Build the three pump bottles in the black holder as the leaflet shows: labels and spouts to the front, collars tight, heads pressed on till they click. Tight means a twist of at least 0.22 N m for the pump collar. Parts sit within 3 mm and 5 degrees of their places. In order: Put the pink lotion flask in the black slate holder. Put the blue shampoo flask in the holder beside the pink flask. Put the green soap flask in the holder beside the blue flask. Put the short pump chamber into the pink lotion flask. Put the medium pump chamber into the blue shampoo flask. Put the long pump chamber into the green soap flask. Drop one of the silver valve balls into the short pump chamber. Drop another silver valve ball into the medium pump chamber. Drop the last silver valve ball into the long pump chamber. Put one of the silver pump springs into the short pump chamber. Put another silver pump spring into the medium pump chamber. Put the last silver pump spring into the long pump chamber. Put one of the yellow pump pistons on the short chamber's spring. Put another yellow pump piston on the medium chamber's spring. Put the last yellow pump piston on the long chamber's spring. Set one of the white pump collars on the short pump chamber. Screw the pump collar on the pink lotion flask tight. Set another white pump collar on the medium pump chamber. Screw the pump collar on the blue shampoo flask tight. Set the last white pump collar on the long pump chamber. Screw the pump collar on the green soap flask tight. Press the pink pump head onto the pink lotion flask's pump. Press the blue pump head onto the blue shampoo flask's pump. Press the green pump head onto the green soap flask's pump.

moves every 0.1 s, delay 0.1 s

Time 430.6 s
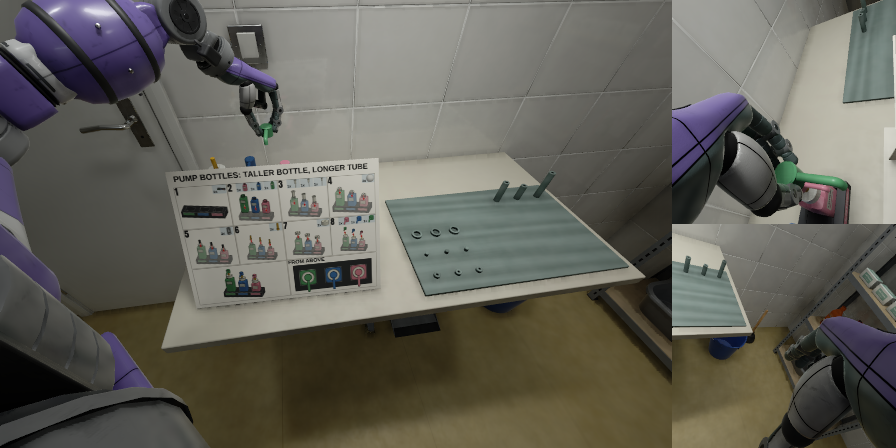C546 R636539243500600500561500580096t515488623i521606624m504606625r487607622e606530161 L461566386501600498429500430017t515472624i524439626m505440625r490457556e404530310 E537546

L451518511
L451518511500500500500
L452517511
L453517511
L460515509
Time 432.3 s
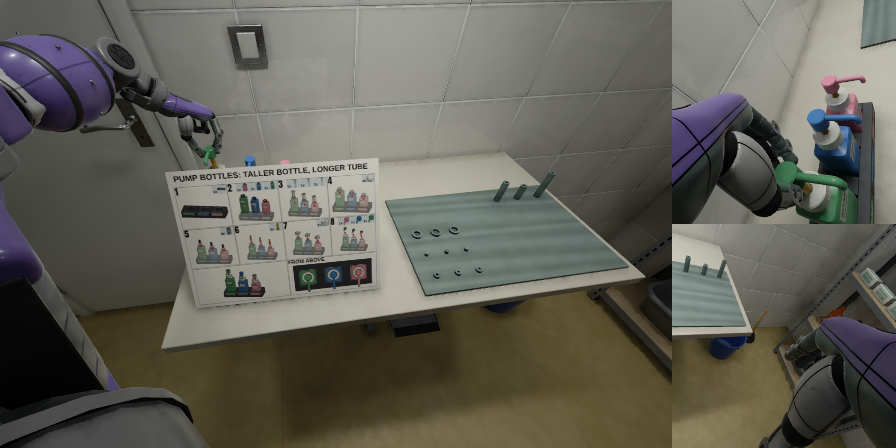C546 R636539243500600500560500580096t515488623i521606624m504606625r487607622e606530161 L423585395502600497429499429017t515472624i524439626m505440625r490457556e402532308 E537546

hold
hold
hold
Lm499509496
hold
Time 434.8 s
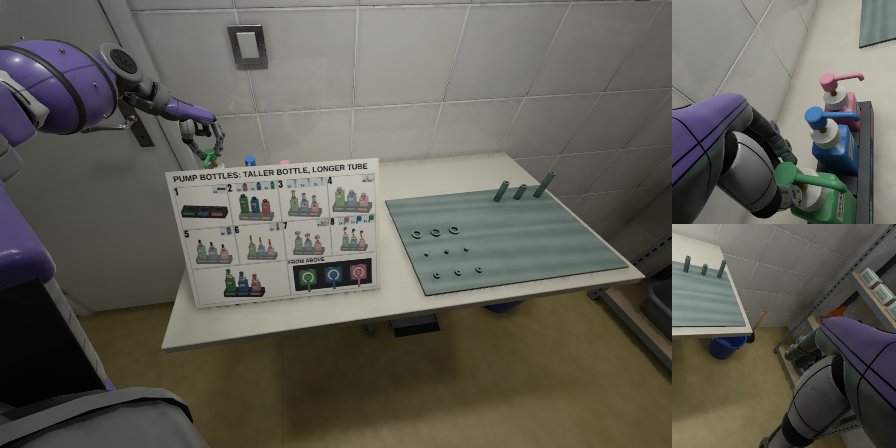C546 R636539243500600500561500580096t515488623i521606624m504606625r487607622e606530162 L423586395502600497429500430017t514472624i523440625m506440625r490457556e402532308 E537546

hold
hold
L501499500
hold
hold
hold
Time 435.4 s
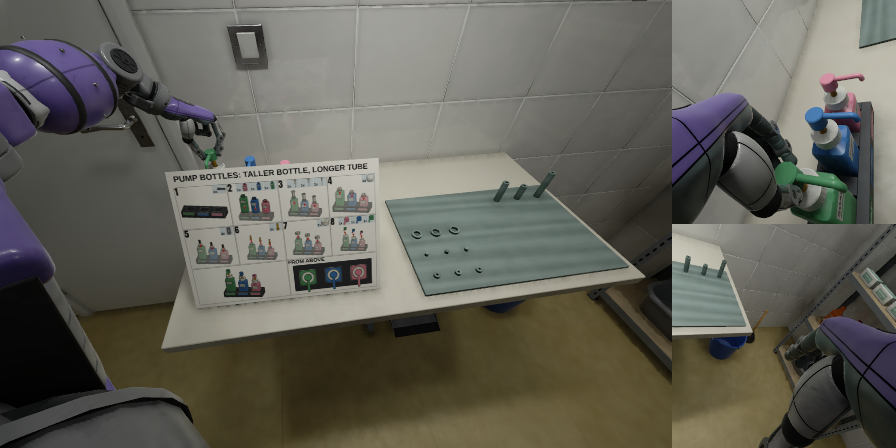C546 R636539243500600500561500580096t515488623i521606624m504606625r487607622e606530161 L423586395502600497429500430017t514472624i523440625m506440625r490457556e402532308 E537546

hold
L500503498500501500500
L500505498500502500500
L500505499
L501504499
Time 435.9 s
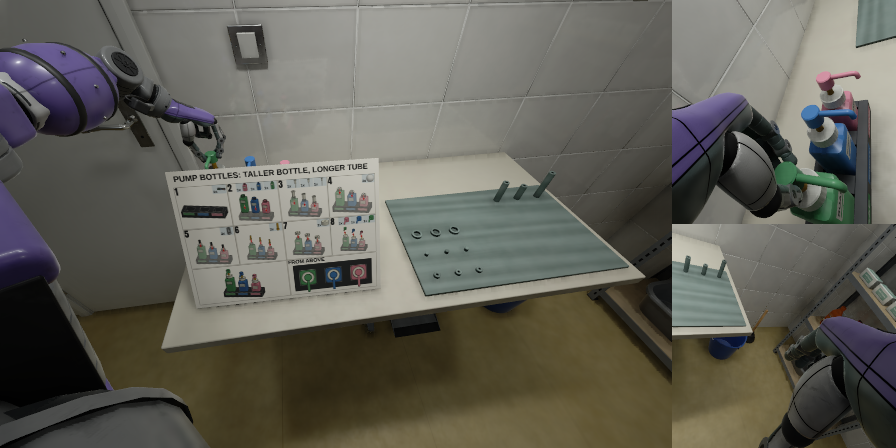C546 R636539243500600500561500580096t515488623i521606624m504606625r487607622e606530161 L423588394502600497428500431017t514472624i523440625m506440625r490457556e402532308 E537546

hold
hold
hold
hold
L500502500t503481494i499511496m500507498
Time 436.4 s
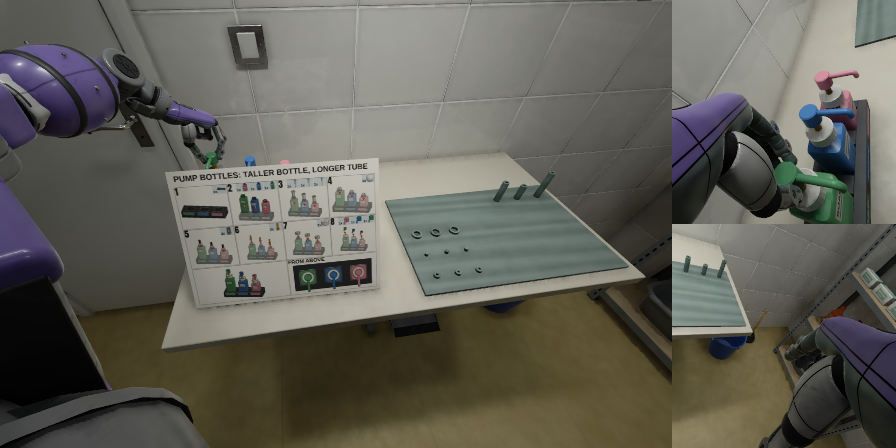C546 R636539243500600500561500580096t515488623i521606624m504606625r487607622e606530162 L424588394502600497428500431017t514472624i523440625m506440625r490457556e402533308 E537546

Lt501493499i500504499m500502500
L500501500t500501500i500499500m500499500
Lt500501500i499499500
Lt500501500i499498500m500498500
Lt500502500i499498500m500498500
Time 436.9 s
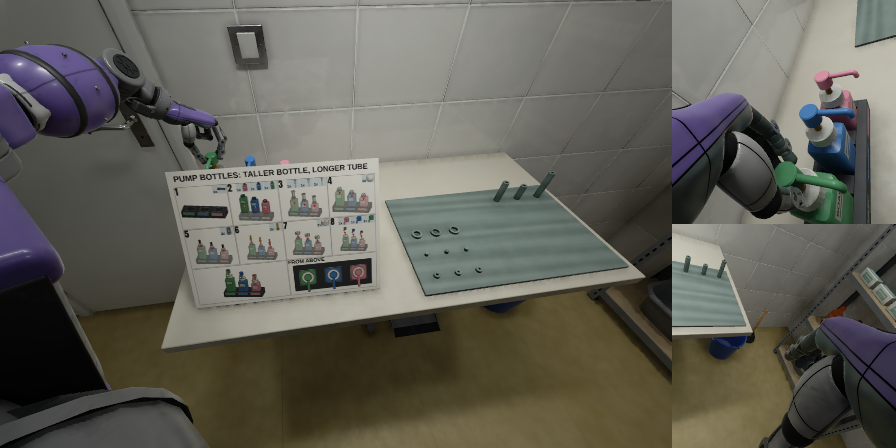C546 R636539243500600500561500580096t515488623i521606624m504606625r487607622e606530162 L424588394502600497428500431021t514474624i523438626m506438625r490457556e402533308 E537546

Lt500505500i500493500m500493500r500501501
Lt501510500i500487500m500488500r500501505
Lt501507500i501489500m500489500r500503506
Lr500502507
Lr500501505
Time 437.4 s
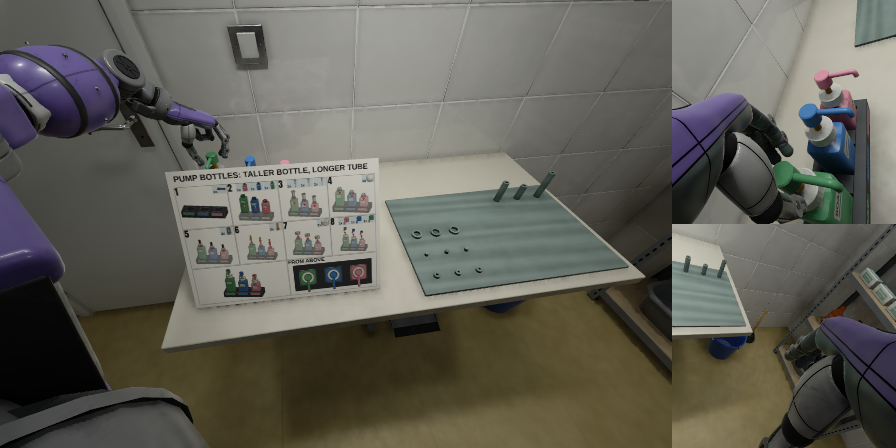C546 R636539243500600500561500580096t515488623i521606624m504606625r487607622e606530162 L424589394502600497428500431042t515483624i523425626m506425625r490459561e402533308 E537546

hold
Lr500500502
Lt500499500
hold
L500499500
L500496500
L499491500
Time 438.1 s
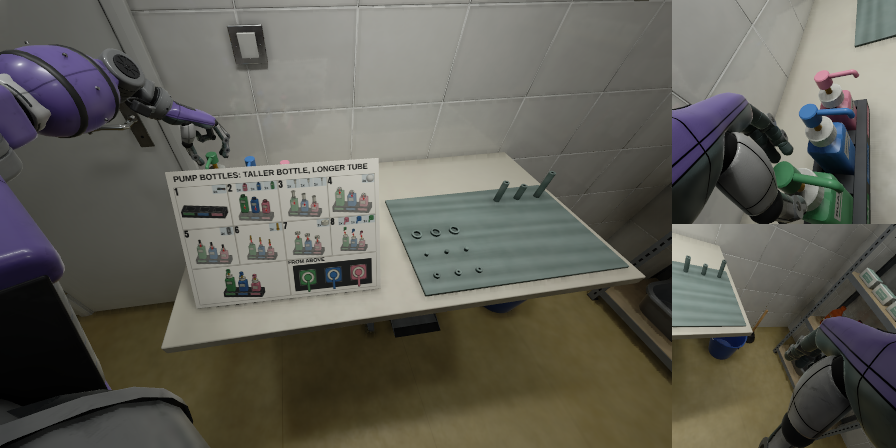C546 R636539243500600500561500580096t515488623i521606624m504606625r487607622e606530162 L424589394502600497428500431043t515482624i524424626m506424625r490460566e402533308 E537546

L500487500
L500491500
hold
hold
L500500500
L501498499
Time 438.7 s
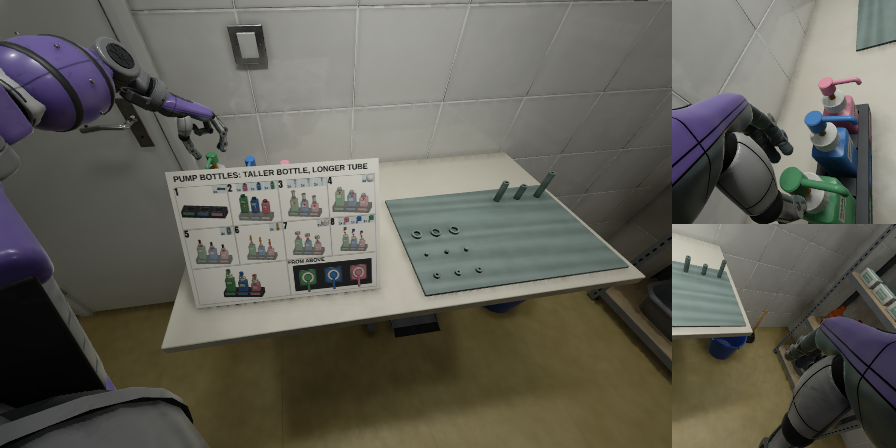C546 R636539243500600500561500580096t515488623i521606624m504606625r487607622e606530161 L424584394502600497428500431043t515482624i524424626m506424625r490460566e402532308 E537546

L502491492
L504483483t500503500i500497500m500497500
L506478474t500508500i500492500m500491500
L509476467t500512500i500488500m500488500
L509477464
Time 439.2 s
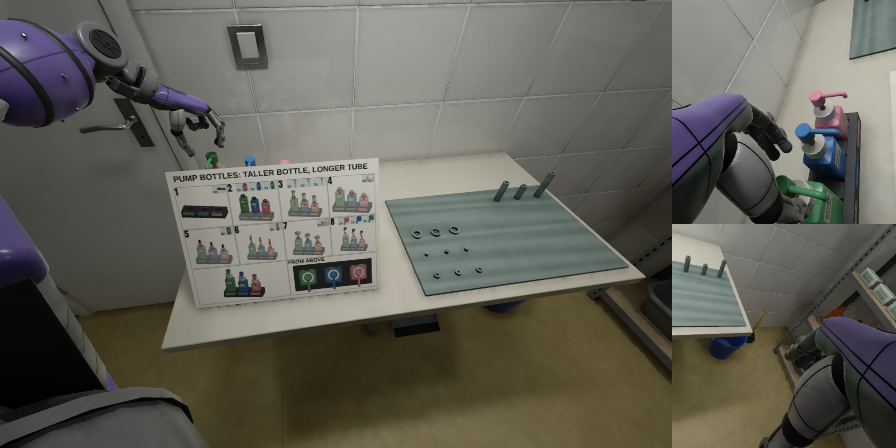C546 R636539243500600500561500580096t515488623i521606624m504606625r487607622e606530162 L426577386502600497428500431054t515487624i524419626m506418625r490460566e396529301 E537546

L509478465e484494473
L508482471
L506487478
L503493488
hold
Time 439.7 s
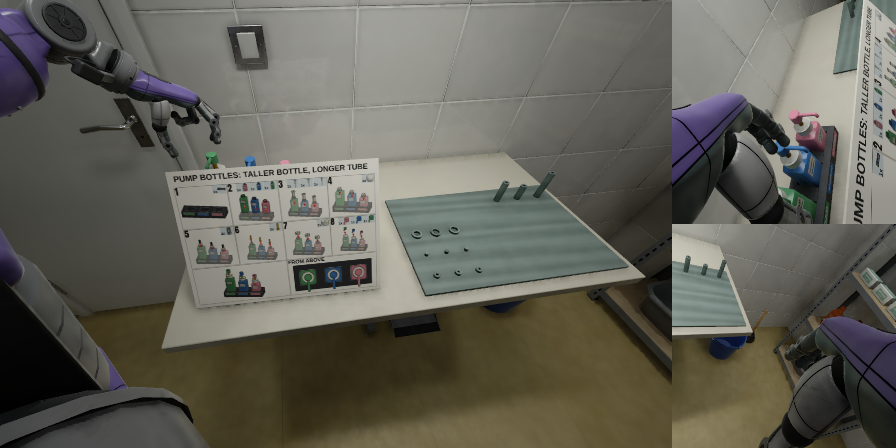C546 R636539243500600500561500580096t515488623i521606624m504606625r487607622e606530162 L430567370502600497428500431068t515495624i524412626m506412625r490460566e388526287 E537546

hold
hold
hold
hold
hold
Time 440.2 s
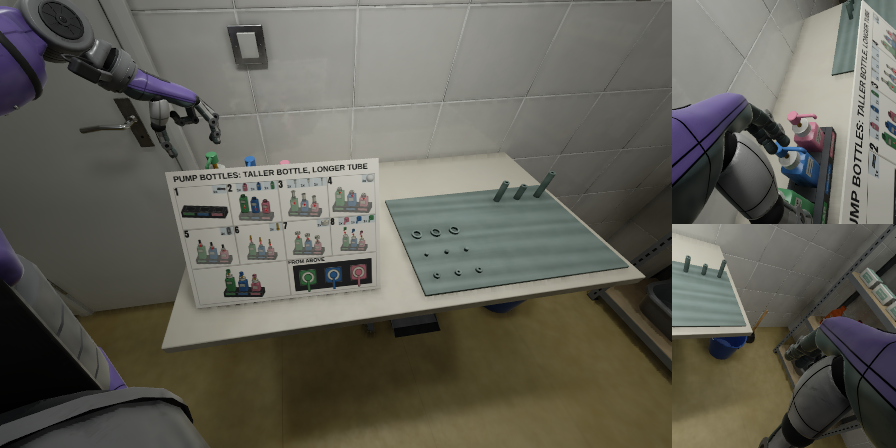C546 R636539243500600500561500580096t515488623i521606624m504606625r487607622e606530162 L430567370502600497428500431068t515495624i524412626m506412625r490460566e388526287 E537546

hold
hold
hold
hold
hold
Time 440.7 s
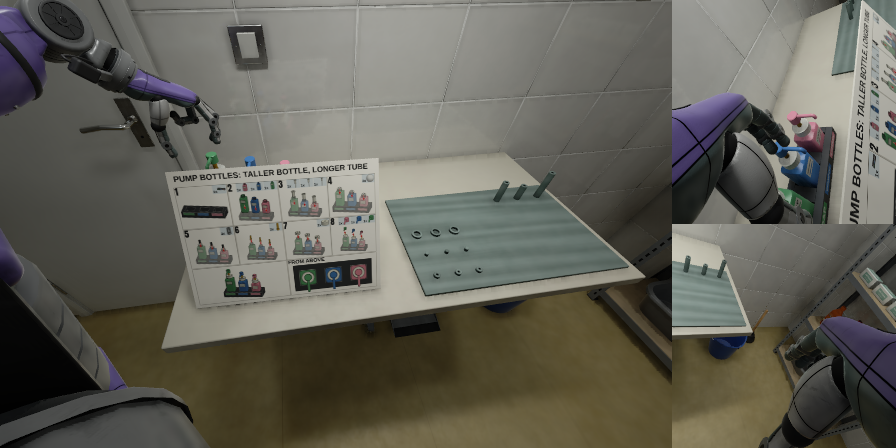C546 R636539243500600500561500580096t515488623i521606624m504606625r487607622e606530161 L430567370502600497428500431068t515495624i524412626m506412625r490460566e388526287 E537546

done
